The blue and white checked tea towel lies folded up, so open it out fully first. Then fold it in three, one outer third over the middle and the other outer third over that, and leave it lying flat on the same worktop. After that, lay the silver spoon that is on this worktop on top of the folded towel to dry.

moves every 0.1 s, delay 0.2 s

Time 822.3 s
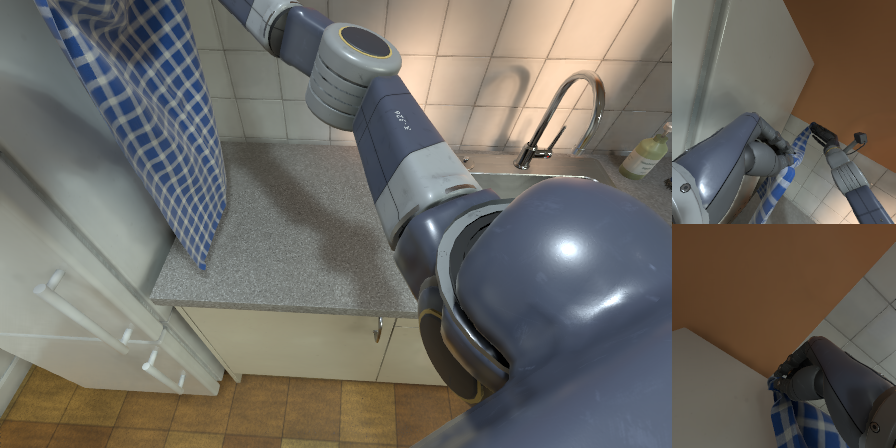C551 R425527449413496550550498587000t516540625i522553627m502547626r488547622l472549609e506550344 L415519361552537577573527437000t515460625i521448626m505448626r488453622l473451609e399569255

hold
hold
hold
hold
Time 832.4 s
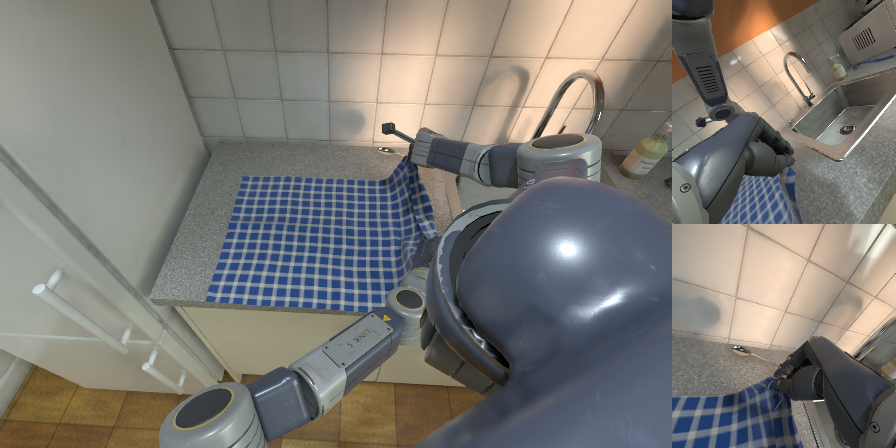C551 R554655438488593535548474584000t516541625i522554627m502547626r488547622l472549609e573577334 L558653348532584544459555427000t515460625i521448626m505448626r488453622l473451609e469605261

hold
hold
hold
hold
hold
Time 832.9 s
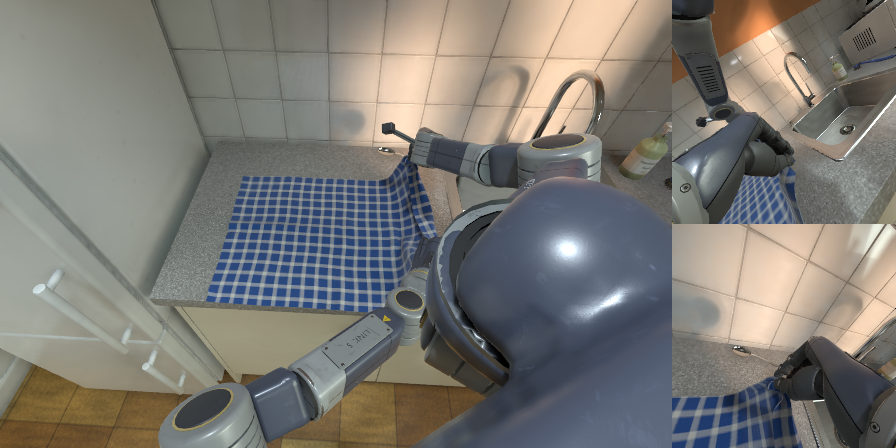C551 R554655438488593535548474584000t516541625i522554627m502547626r488547622l472549609e574577334 L559652348532584544459555427000t515460625i521448626m505448626r488453622l473451609e469605261

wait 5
R500499499e501501500 Le498501503
Re502502500 Le496504504
Re503502500 L500500499e496506504
Re503502500 L500499499e495506504
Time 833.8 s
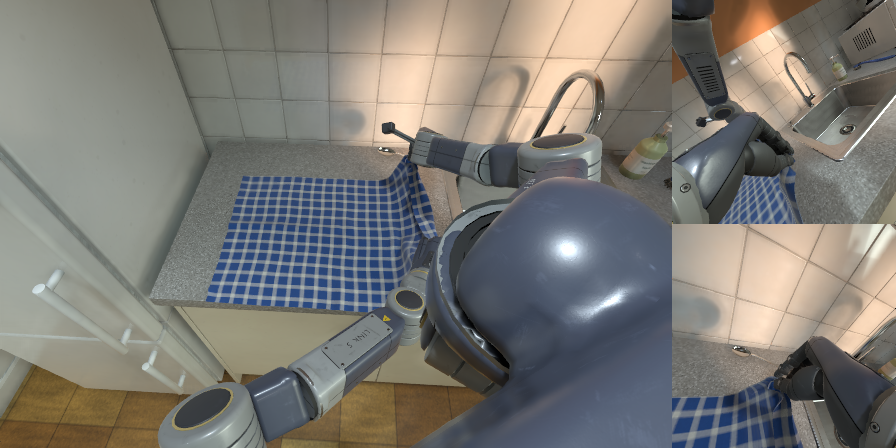C551 R554654438488593535548474584000t516541625i522554627m502547626r488547622l472549609e574577334 L559652348532584544459555427000t515460625i521448626m505448626r488453622l473451609e469605262

Re504503499 Le494507505
R500499498e504504499 Le494509506
Re505504499 Le494510506
Re504504499 Le494510507
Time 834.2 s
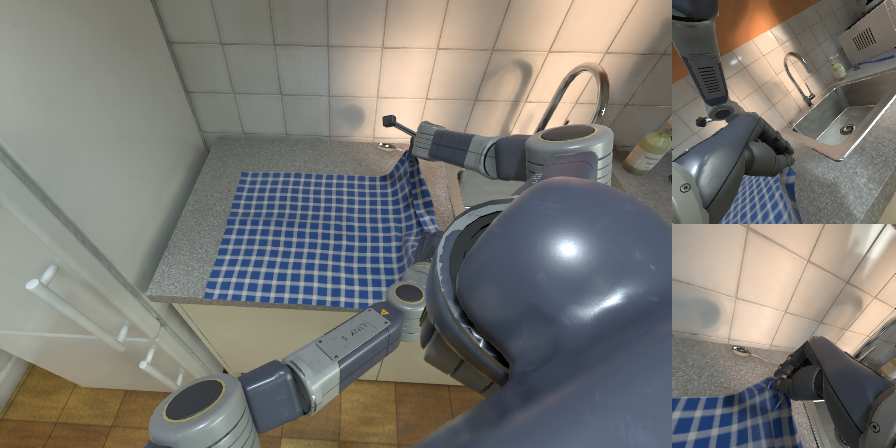C551 R554649438488593536548474584000t516541625i522554627m502547626r488547622l472549609e575573333 L559647348532584544459555427000t515460625i521448626m505448626r488453622l473451609e467603263

Re504505499 Le494510507
Re504505499 Le494511507
Re504506499 Le494512507
Re504506498 Le495512507
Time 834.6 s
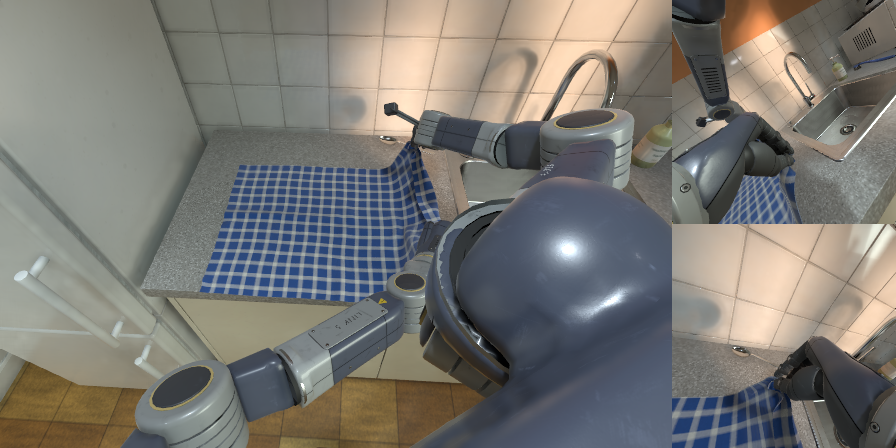C551 R554641438488593536548474584000t516541625i522554627m502547626r488547622l472549609e577568333 L559639348532584544459555427000t515460625i521448626m505448626r488453622l473451609e464600266

Re503506498 Le495511507
Re502506498 L500499499e496511507
Re502507498 Le497511506
Re502507498 Le497510506
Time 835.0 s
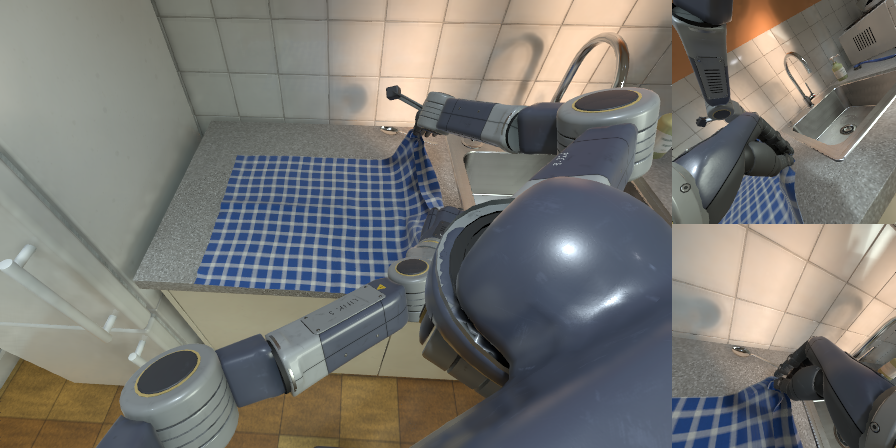C551 R554632438488593536548474584000t516541625i522554627m502547626r488547622l472549609e579561332 L558630348532584544459555427000t515460625i521448626m505448626r488453622l473451609e461596269

Re502507498 Le497510505
Re501507498 Le498510505
Re501507498 L500501498e498510505
Re501507498 Le498510505
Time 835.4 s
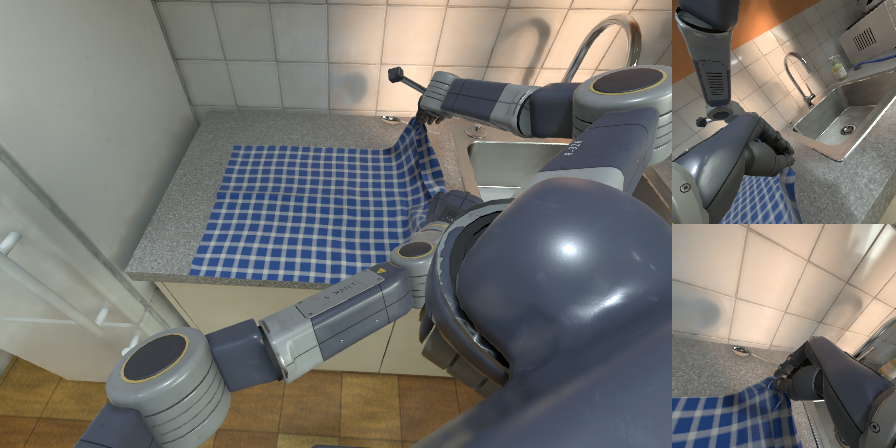C551 R554624438488593536548474584000t516541625i522554627m502547626r488547622l472549609e580555331 L559621348532584544459555427000t515460625i521448626m505448626r488453622l473451609e460593272

Re500507498 Le498509504
Re500507498 Le499507503
R500500499e500506498 Le499506503
Re500505499 Le500505502
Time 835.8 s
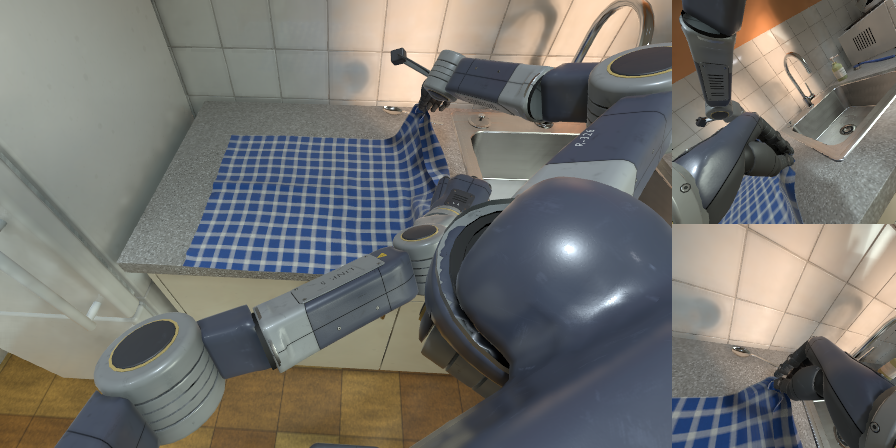C551 R554615438488593536548474584000t516541625i522554627m502547626r488547622l472549609e580550330 L559612348532584544459555427000t515460625i521448626m505448626r488453622l473451609e459588274

Re500505499 Le500505502
hold
R500501498e500503499 Le500503501
L500501499
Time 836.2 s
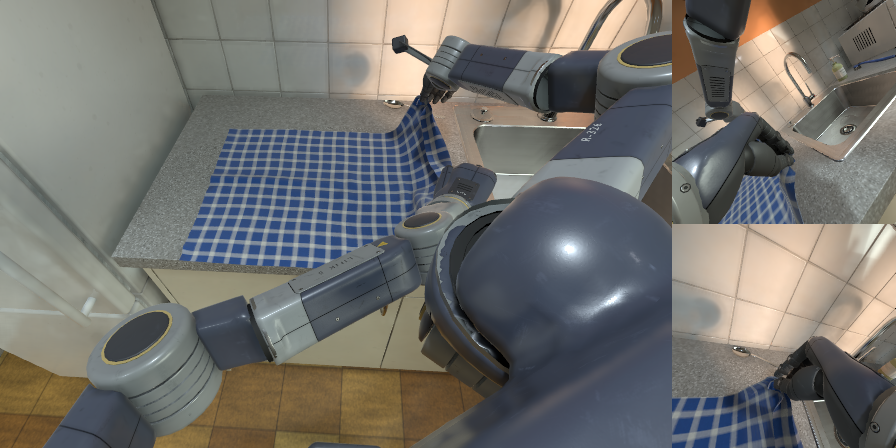C551 R554609438488593536548474584000t516541625i522554627m502547626r488547622l472549609e580546329 L559606348532584544459555427000t515460625i521448626m505448626r488453622l473451609e459585275

hold
hold
hold
hold
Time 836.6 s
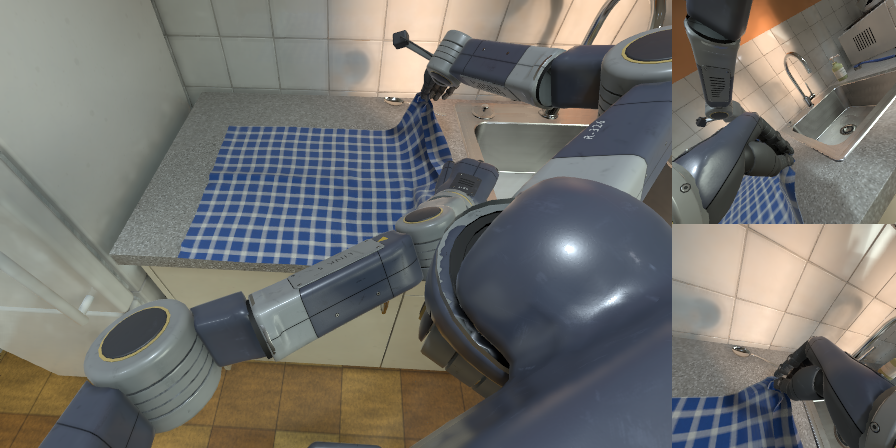C551 R554607438488593535548474584000t516541625i522554627m502547626r488547622l472549609e580545329 L559605348532584544459555427000t515460625i521448626m505448626r488453622l473451609e459584275

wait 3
R500501499500499499500 L500501498
R503505499499493497500 L504506498501501500500
R507509500497486495500 L508511498502502501500
R510511500497484495500 L509513498502502501500
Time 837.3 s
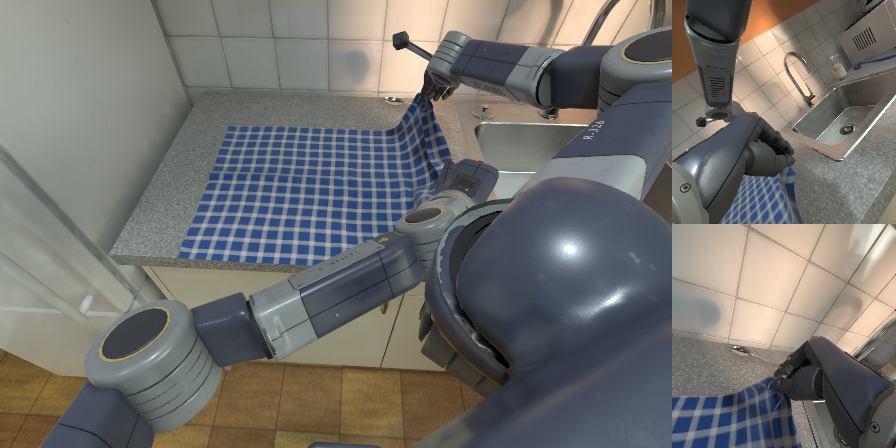C551 R554608438488593535546474585000t516541625i522554627m502547626r488547622l472549609e580545329 L559605348532583545459555427000t515460625i521448626m505448626r488453622l473451609e459584275

R510510500497483495500 L509513497503502501500
R509510500497483494500 L509514497503502500500
R509510500497483493500 L509513498502502500500
R509510500497483493500 L510513498502503501500
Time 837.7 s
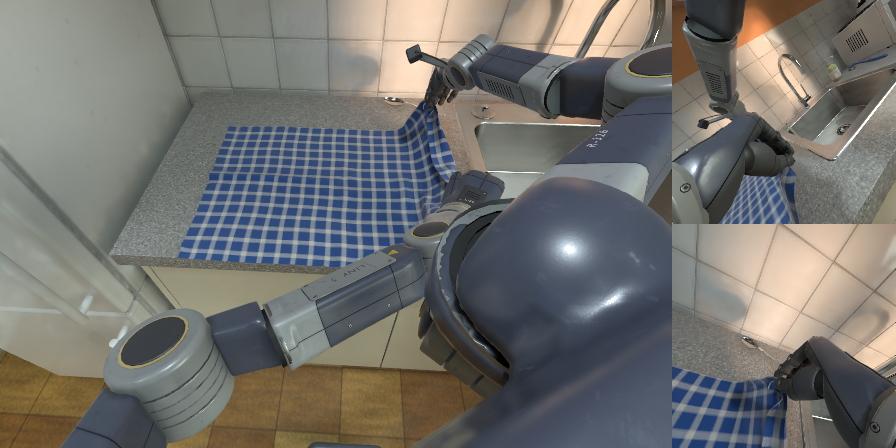C551 R558612439488595527522476595000t516541625i522554627m502547626r488547622l472549609e582548328 L563611347533582546456557431000t515460625i521448626m505448626r488453622l473451609e462586274

R509510500497483494500 L509513498502502501500
R508511500497483494500 L509513498502502501500
R508511500497483494500 L509513498502502500500
R508511500497482493500 L508513498502502500500
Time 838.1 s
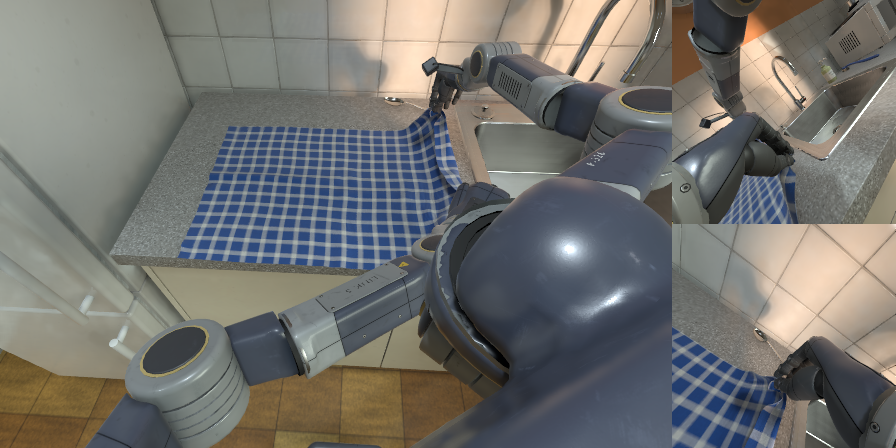C551 R562616439491597521499479598000t516541625i522554627m502547626r488547622l472549609e584559328 L566616347533582547453558433000t515460625i521448626m505448626r488453622l473451609e466589272

R508511500498482493500 L508513498503502501500
R508513499501484493500e490511507 L510514498
R510514498505485492500 L510515498501501500500
R511515498507485491500 L511515498
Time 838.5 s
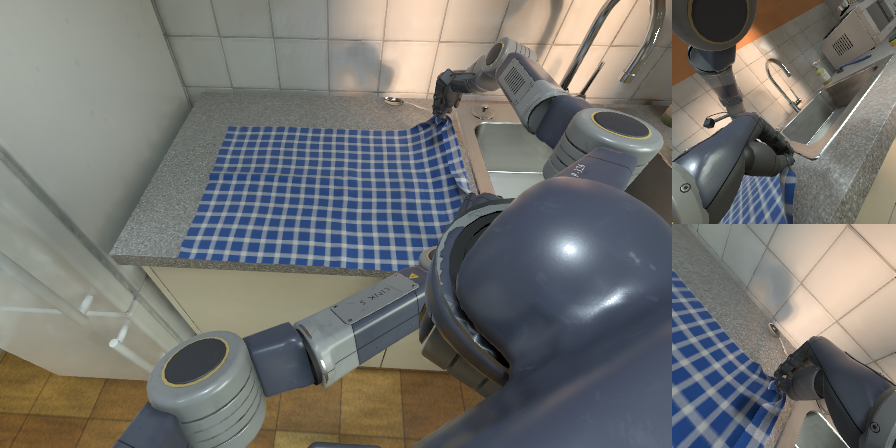C551 R566622439495599514469485594000t516541625i522554627m502547626r488547622l472549609e580568331 L571622347534580549450560437000t515460625i521448626m505448626r488453622l473451609e470591270

R511515498506485491500 L511515498
R510515499506485491500 L510515498500501500500
R510514499507485491500 L509515499
R510515498506486492500 L509514499
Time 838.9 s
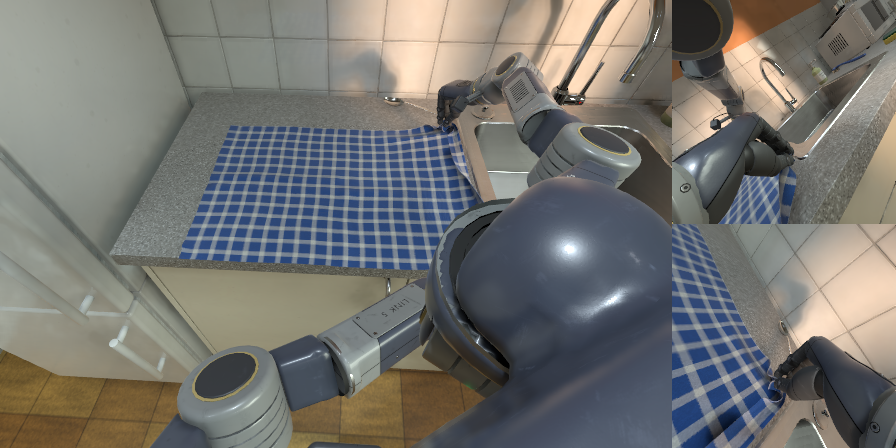C551 R571628440504597523447482583000t516541625i522554627m502547626r488547622l472549609e578573332 L576629347534580549450560438000t515460625i521448626m505448626r488453622l473451609e477593267

R510513498506487493500 L509513498
R506508499504492495500 L506508498
L502503498
R499499499
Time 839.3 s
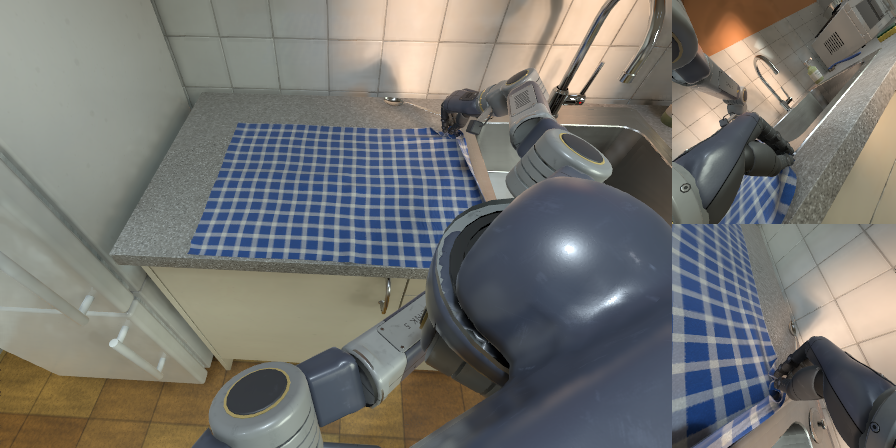C551 R575634440508594532431482570000t516541625i522554627m502547626r488547622l472549609e573577334 L579634347535580549449560438000t515460625i521448626m505448626r488453622l473451609e484594263

hold
hold
R500503498 L500503499
R501506498501500500500 L500506499
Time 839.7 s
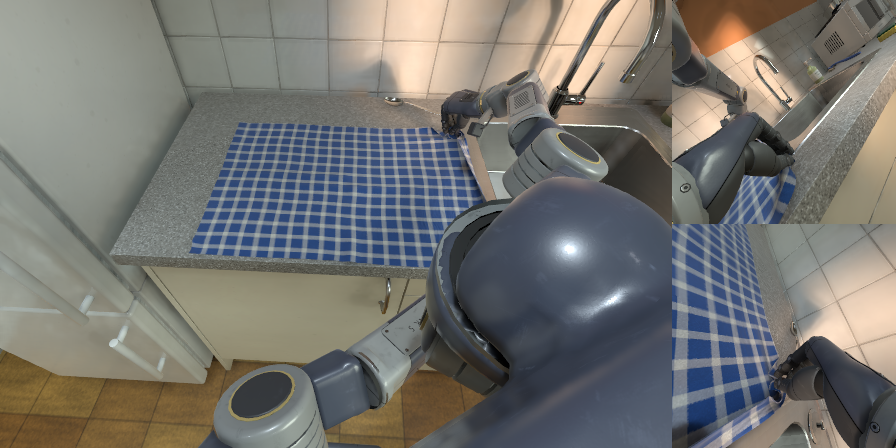C551 R576634440509594533429483568000t516541625i522554627m502547626r488547622l472549609e572578335 L580635347535580549449560438000t515460625i521448626m505448626r488453622l473451609e486594263

R501507498 L501507498
R501506499502499499500 L501507498
R500504499
R500502498500500500500
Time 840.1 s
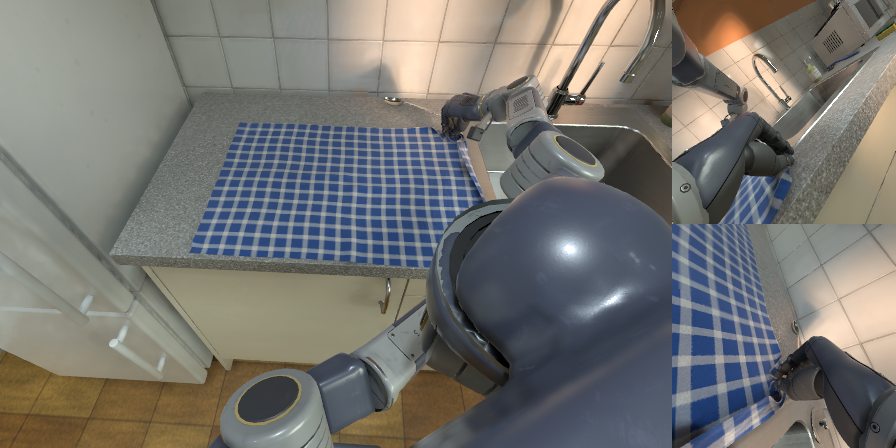C551 R576637440509594534429482568000t516541625i522554627m502547626r488547622l472549609e572579334 L580637347535580549449560438000t515460625i521448626m505448626r488453622l473451609e487594262

hold
hold
R495494500500507502500 L493494500
R490488501499514505500 L486488500500499500500
